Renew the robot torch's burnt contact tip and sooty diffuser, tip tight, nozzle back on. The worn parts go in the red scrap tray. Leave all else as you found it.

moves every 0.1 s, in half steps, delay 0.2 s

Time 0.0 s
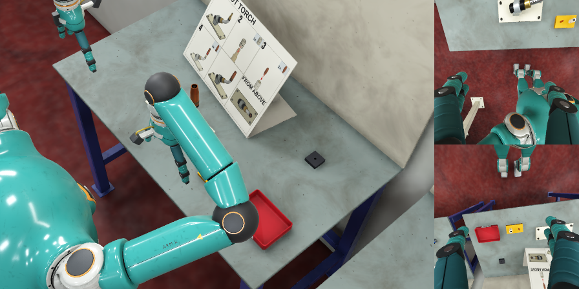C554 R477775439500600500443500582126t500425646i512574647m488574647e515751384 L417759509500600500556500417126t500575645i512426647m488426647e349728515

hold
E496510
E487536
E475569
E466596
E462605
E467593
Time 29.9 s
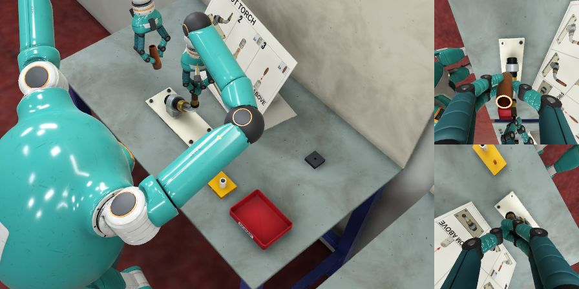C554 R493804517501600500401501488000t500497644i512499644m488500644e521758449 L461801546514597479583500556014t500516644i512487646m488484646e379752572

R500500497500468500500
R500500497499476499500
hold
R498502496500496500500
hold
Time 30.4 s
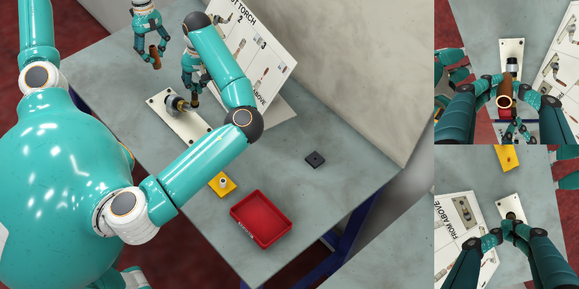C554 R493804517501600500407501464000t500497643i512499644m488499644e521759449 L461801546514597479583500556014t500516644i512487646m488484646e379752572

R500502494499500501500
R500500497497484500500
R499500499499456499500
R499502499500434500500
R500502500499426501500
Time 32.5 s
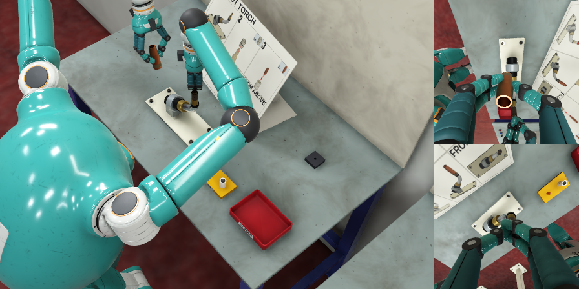C554 R492803519500600501503501400000t500498643i512498644m488498644e520762452 L461801546514597479583500556014t500516644i512487646m488484646e380753572

R501500499 L503500500e500502500
L500508500
hold
hold
hold
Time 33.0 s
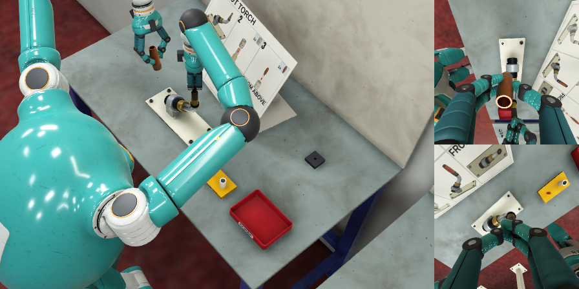C554 R491803519500600500503500400000t500499643i512498644m488498644e520762452 L461801546514597479583500556014t500516644i512487646m488484646e380754572

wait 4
R503500497
hold
R501500499
hold
R501502499
hold
hold
hold
R500500500
hold
Rt500507497i500498499m500497499
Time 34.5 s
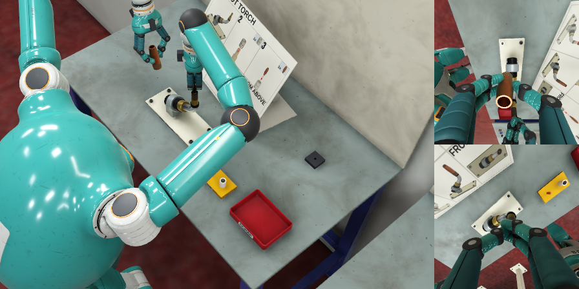C554 R491803519500600501503501400000t500499643i512498644m488498644e520762453 L461801546514597479583500556014t500516644i512487646m488484646e380754572

Rt500503499i500501500m500500501
Rt500501500i500502501m500501501
Rt500503499i500500501
Rt500504498i500499500m500499499
Rt500506497i500497499m500498499
Rt500507496i500497498m500497498
Rt500508496i500496498m500496498
Ri500496498
Rt500505497i500498499m500498499
Rt500506497m500497499
Rt500507496i500497498m500496498
R501500499t500508496i500496498m500495498
hold
R501498499
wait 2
R501498499500502500500
R501498496500520500500t500509496
R501498493500546500500
R500500492500560500500t500509495
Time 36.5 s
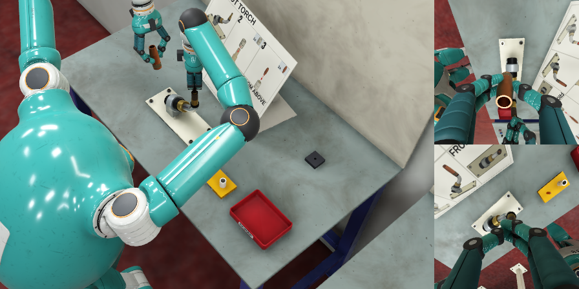C554 R491803519500600500501500400000t500499644i512498644m488499644e520762452 L461801546514597479583500556014t500516644i512487646m488484646e380754572

R498500490500562500500m500495498
R495500490500562500500i500496499
R493500490500564500500
R491500489500564500500i500497499
R488500489500562500500t500512494
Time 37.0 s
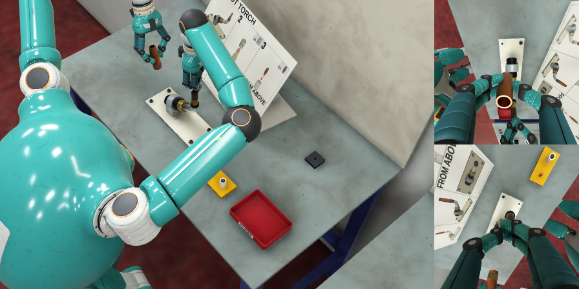C554 R492803518501600501449501414000t500497645i512496643m488497644e520761451 L462801546514597479583500556014t500516644i512487646m488484646e380754572

R499498499500494500500
hold
hold
R496500496
hold
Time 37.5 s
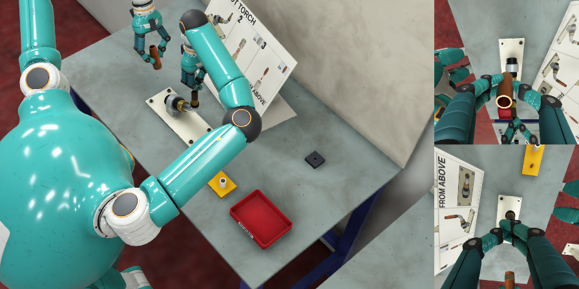C554 R492803518501600501436502423000t500497645i512496644m488497644e520761451 L461801546514597479583500556014t500516644i512487646m488484646e380754572

hold
R496500496500498500500t500507496i500502500m500500499
R496500496500494500500t500495499i500512502m500511501
R496500496500492500500t500485501i500520503m500520502
R497498497500490500500t500484501i500522503m500520502
R496498499500490500500i500524504m500515502
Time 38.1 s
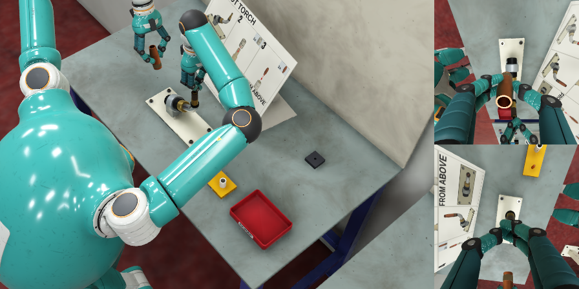C554 R492803518502600501439502421000t500493644i512500643m488504644e521761451 L462801546514597479583500556014t500516644i512487646m488484646e380754572

R497500500499492501500i500517502
R499502501499492501500i500505501
R500500500500492500500i500498500
R500500500501492499500
hold
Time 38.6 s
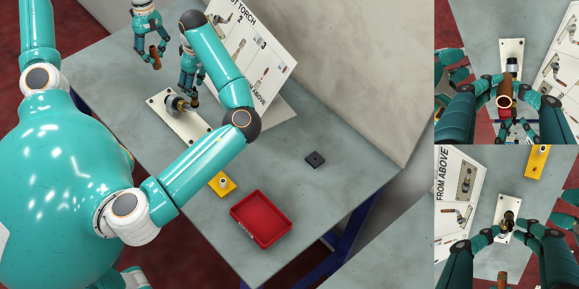C554 R491803518501600501446501416023t500480645i512522647m488519646e520762452 L461801546514597479583500556014t500516644i512487646m488484646e380754572

R500500500500498500500
R500500500
hold
hold
Lt500472486i500524487m500530483
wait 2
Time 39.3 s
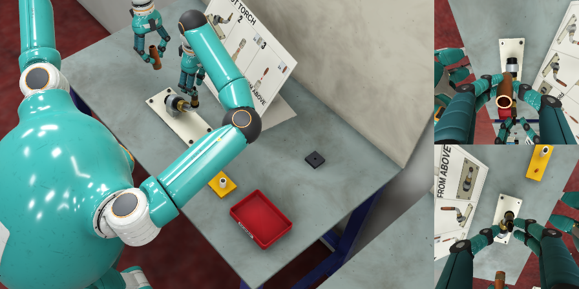C554 R491803518501600501448502415021t500480645i512519647m488519646e521762451 L461801546514597479583500556014t500516644i512487646m488484646e380754572

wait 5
Lt500470484i500522489m500528485
hold
hold
hold
hold
R500500500500508500500
R500500497500530500500
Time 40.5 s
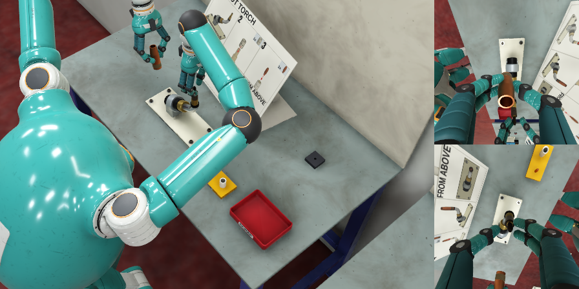C554 R491803518501600501448502415021t500480645i512519647m488519646e521762451 L461801546514597479583500556014t500517645i512488645m488485645e380754572

R498500496500550500500
R498500496500558500500
R500500497500558500500
R499500499500556500500
R499500499500556500500
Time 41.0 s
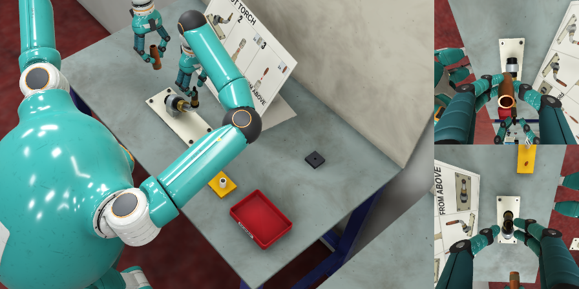C554 R491803517502600501421502439021t500480645i512519647m488519646e521761451 L461801546514597479583500556014t500517645i512488645m488485645e380754572

R499500499500558500500
R499498499500558500500
R500498500500558500500
R500500500500558500500
R500500500500556500500
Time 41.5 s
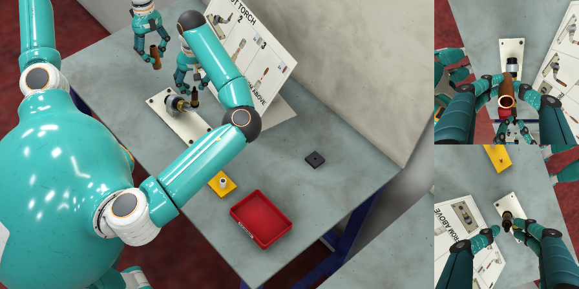C554 R490803517502600500401502488021t500480645i512519647m488519646e520760451 L461801546514597479583500556014t500517645i512488645m488485645e380754572

R501500499500556500500
R501500499500558500500
R500500500500558500500
R500500500500558500500
R499500499500556500500
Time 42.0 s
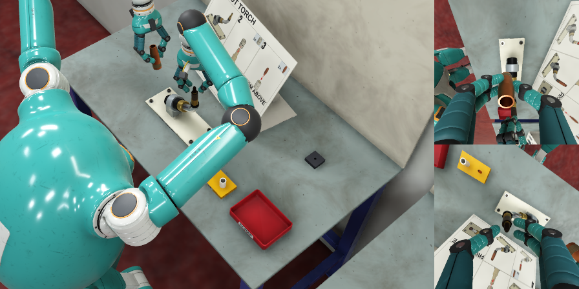C554 R491803517502600499408502540021t500480645i512519647m488519646e520759451 L461801546514597479583500556014t500517645i512488645m488485645e380754572

R500500500501556499500
R500500500501558499500
R500500500501558501500
R500500500501558501500
R500500500500556500500
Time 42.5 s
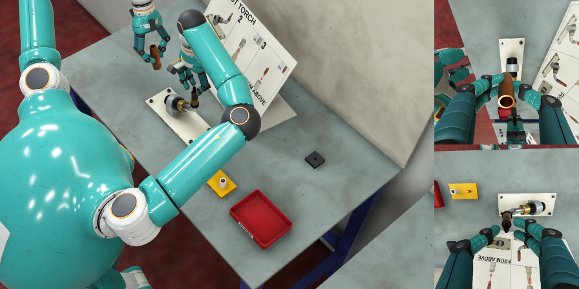C554 R491803518501600499442502581021t500480645i512519647m488519646e520759451 L461801546514597479583500556014t500517645i512488645m488485645e380754572

R500500500500556500500
R500500500500558500500
R501500499500550500500
R500500500500526500500
hold
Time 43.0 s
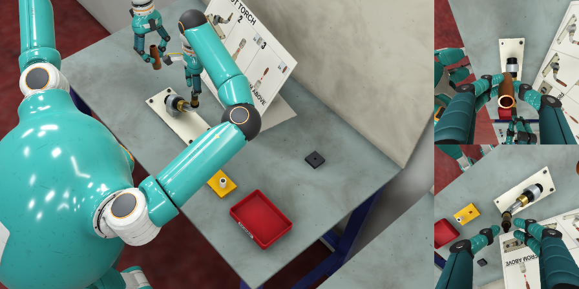C554 R491803518500600498490502600021t500480645i512519647m488519646e520758450 L461801546514597479583500556014t500517645i512488645m488485645e380754572

hold
hold
R500500500500500500500
hold
Lt500469483i500522490m500528486
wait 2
Rt500504500i500495500m500496500
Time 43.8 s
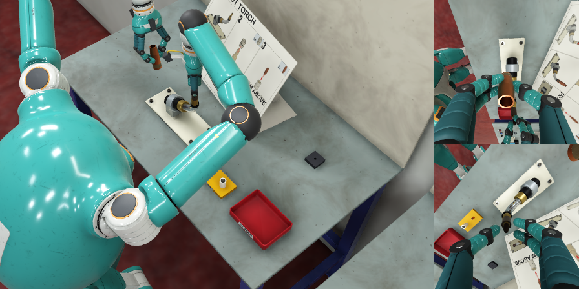C554 R491803518500600498497502600021t500480645i512519647m488519646e520758451 L461801546514597479583500556014t500517645i512487645m488485646e380754572

hold
Rt500504500i500495500m500496500
Rt500504500i500494500m500496500
Rt500504500i500495500m500496500
Rt500504500i500494500m500496500
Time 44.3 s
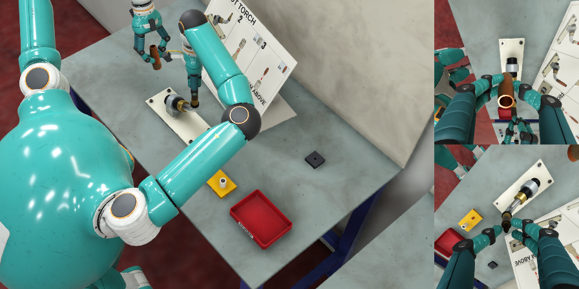C554 R491803518500600498497502600012t500485645i512514647m488515646e520758451 L461801546514597479583500556014t500517645i512488646m488485646e380754572

Rt500499500i500494500m500495500
Rt500499500i500494500m500495500
Ri500495500m500495500
Rm500495500
Rt500502500i500498499m500499500
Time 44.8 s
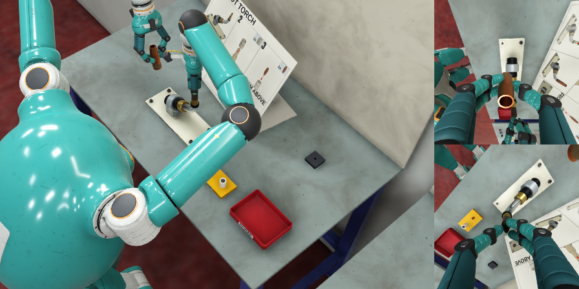C554 R491803518500600498497502600004t500486645i512506647m488508647e520758451 L461801546514597479583500556014t500517645i512488646m488485646e380754572

Rt500507498i500495498m500497499
Rm500497498
Ri500495498
Rt500507498i500495498m500497499
Rt500508497i500495498m500497499
Rt500509496i500494497m500496498
Rt500510495i500494497m500495498
Rt500511495i500494497m500495498
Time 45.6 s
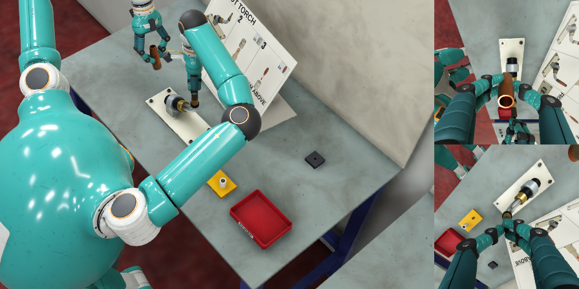C554 R491803517500600498497502600000t500489645i512501645m488503645e520758450 L461801545514597479583500556014t500517645i512488646m488485646e380754572

R500498500t500511495i500494497
Rt500511495i500494497m500496498 L500500500
Rt500511495
hold
hold
R500498500m500497499
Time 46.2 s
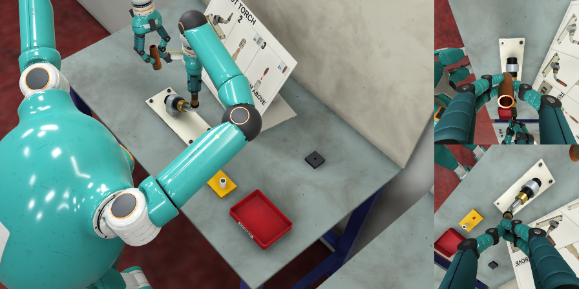C554 R491803517500600498497502600000t500491644i512497644m488499643e520758450 L461801545514597479583500556014t500517645i512488646m488485646e380754572

hold
hold
Rt500510495i500495498
hold
R499498501
hold
hold
R500498500
hold
Lt500469482m500527486
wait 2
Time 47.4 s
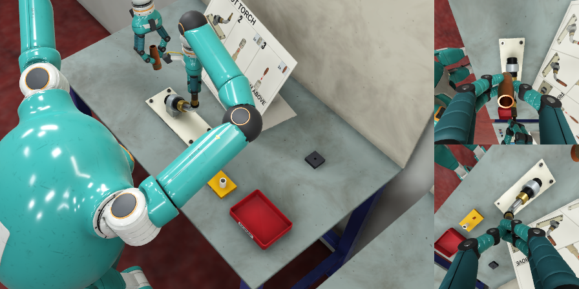C554 R491803516500600498497502600000t500492644i512497644m488497643e521758450 L461801545514597479583500556014t500517645i512488646m488485646e380754572

hold
R499498501500488500500
R501498501500458500500
R503498500500430500500
R504500501500420500500m500499500
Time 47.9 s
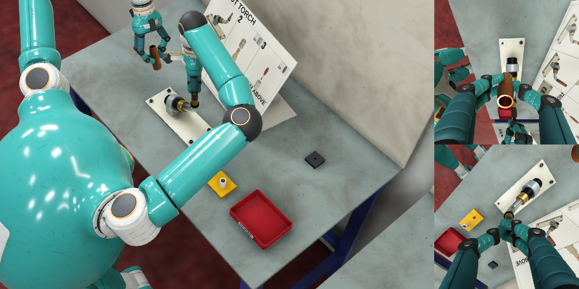C554 R491803516500600498490502599000t500492644i512497644m488497643e521758450 L461801545514597479583500556014t500517645i512487646m488484646e380754572

R503500503500418500500t500509496
R503500503500418500500
R502500504500418500500
R502500504500418500500m500498499
R502500504500420500500t500509496i500494497
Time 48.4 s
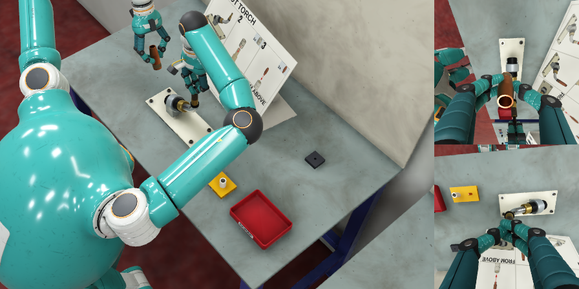C554 R492803516501600499421502562000t500494644i512497644m488497643e521762451 L461801545514597479583500556014t500517645i512487646m488484646e380754572

R502500504500420500500
R500500506500418500500
R499500504499418499500
R499500504499420499500
R499500504500418500500
